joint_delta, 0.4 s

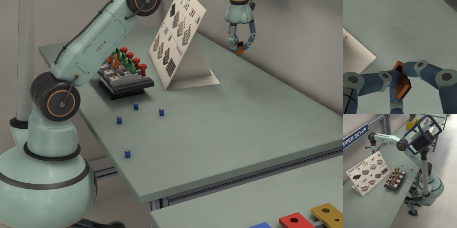R joints -5 33 49 -1 87 91, 596 52 136, 1 1 -100, 6 -100 -1, 11, tips 0 -7 141, 16 3 145, -17 4 145. Torso joints 154. Base. Camera -256 -1453 724, 33 84 -43, 92 -39 -6

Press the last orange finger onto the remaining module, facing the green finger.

R516476419502608442489t500501500i483497492m516497492
